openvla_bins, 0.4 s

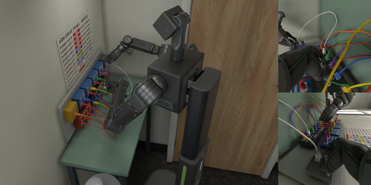R -217 -216 1803, -74 44 52, -21 58 -79, 9, tips 14 24 90, 14 55 91, 6 37 62, -8 34 55, -18 33 49. L -214 -1 1676, -74 52 43, -13 52 -84, 6, tips 15 -26 90, 15 -53 92, 5 -37 62, -9 -34 55, -18 -33 50. Base. Camera 1975, 0 -80 -60

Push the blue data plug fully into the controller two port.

128 128 128 128 128 128 28 128 128 128 128 128 128 128 128 128 128 128 128 128 128 128 107 146 128 124 133 132 22 128 128 128 128 128 128 128 128 128 128 128 128 128 128 128 128 128 128
